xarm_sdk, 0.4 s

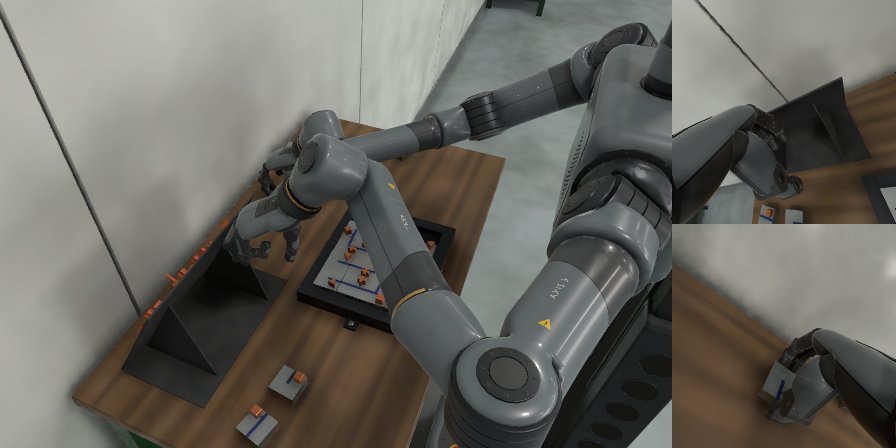R 697 -22 25, 0 0 -100, 100 -6 0, 55, tips 17 11 124, 27 83 125, 6 83 125, -13 40 66. L 533 301 212, 0 0 -100, -94 -34 0, 52, tips 17 -13 124, 27 -81 125, 6 -81 125, -13 -40 67. Base. Camera 194 770 836, 30 -65 -70, -91 -41 -1
right.set_servo_cartesian([697.4, -22.0, 25.0, 179.9, -0.1, 86.7])
right.set_gripper_position(491)
right.move_thumb(16.8, 11.0, 123.7)
right.move_index(26.8, 82.7, 124.8)
right.move_middle(5.6, 83.2, 124.8)
right.move_ring(-13.1, 40.2, 66.2)
left.set_servo_cartesian([532.5, 301.2, 212.4, 179.8, 0.0, -69.9])
left.set_gripper_position(462)
left.move_thumb(16.8, -12.6, 123.7)
left.move_index(26.7, -81.2, 124.9)
left.move_middle(5.6, -81.3, 124.9)
left.move_ring(-13.1, -40.3, 66.7)
base.move(0.0, 0.0, 0.0)

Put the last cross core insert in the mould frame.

right.set_servo_cartesian([697.5, -22.2, 25.1, 179.9, -0.1, 86.7])
right.set_gripper_position(362)
right.move_thumb(16.8, 16.0, 123.7)
right.move_index(26.4, 73.6, 124.8)
right.move_middle(5.6, 74.1, 124.8)
right.move_ring(-13.2, 40.2, 66.3)
left.set_servo_cartesian([532.5, 301.1, 212.4, 179.8, 0.0, -69.9])
left.set_gripper_position(463)
left.move_thumb(16.5, -13.0, 123.7)
left.move_index(26.3, -81.6, 124.8)
left.move_middle(5.6, -81.7, 124.9)
left.move_ring(-13.3, -40.3, 66.3)
